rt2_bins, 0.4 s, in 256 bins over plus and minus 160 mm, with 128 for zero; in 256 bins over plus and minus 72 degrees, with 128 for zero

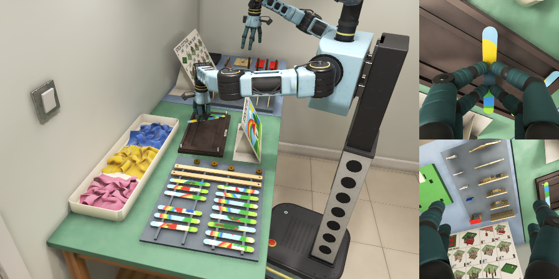R 495 -253 321, 0 0 -100, 0 100 0, 112, tips 19 -66 131, 19 66 131, -19 66 131, -19 -66 131. L 550 140 78, -1 1 -100, 75 -66 -1, 1, tips 19 9 129, 19 -8 129, -19 -9 130, -19 9 130. Base. Camera -69 1231 798, 39 -74 -56, -88 -48 2

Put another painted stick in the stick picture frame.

0 128 127 128 128 128 128 0 128 128 128 128 128 128 128 128 128 128 128 128 146 86 127 128 128 92 255 128 128 128 128 128 128 128 128 128 128 128 128 128 128 128
